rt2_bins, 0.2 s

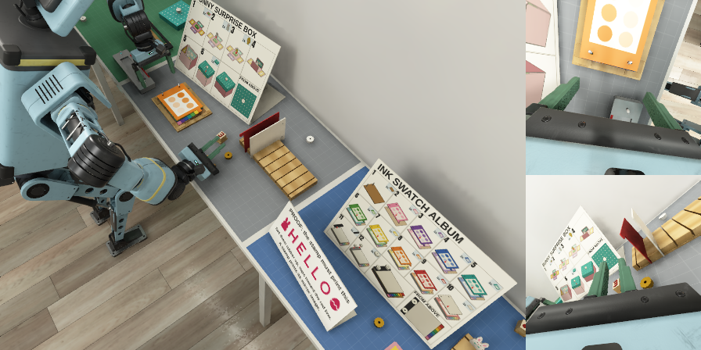R 386 -508 94, 98 20 -1, 17 -83 -53, 18. L 392 -104 64, 0 -26 -97, -100 0 0, 110. Base. Camera 7 -1226 1168, 33 42 -84, 79 -61 0

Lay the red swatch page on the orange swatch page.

0 130 122 125 103 123 118 213 128 128 128 128 128 128 0 128 128 128
